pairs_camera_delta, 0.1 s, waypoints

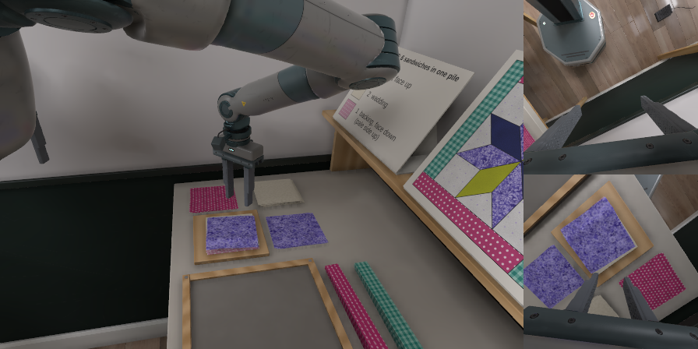R -62 60 941, -1 86 50, -81 -30 50, 54. L -608 -48 863, -1 86 51, -99 -9 13, 128. Base. Camera 598, 1 -86 -51

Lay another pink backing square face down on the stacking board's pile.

R: position x=-10 y=-10 z=+17 rotation rx=+0.4 ry=-7.1 rz=-4.2 grip=-1 | L: position x=+0 y=+0 z=+0 rotation rx=+0.1 ry=+0.0 rz=+0.0 | base forward=+0 left=+0 turn_left=+0.0
